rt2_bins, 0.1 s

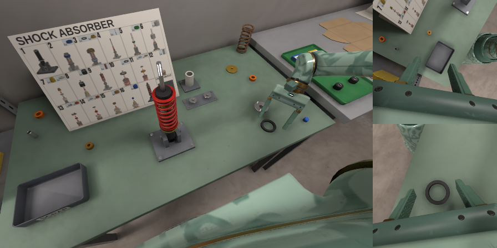R 351 -461 44, -30 49 -82, 86 52 0, 82. L 454 327 365, 11 -33 -94, -96 -29 -1, 56. Camera 162 -27 544, 50 -21 -84, -39 -92 0

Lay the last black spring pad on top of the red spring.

0 128 128 125 128 128 128 65 128 128 128 128 128 128 124
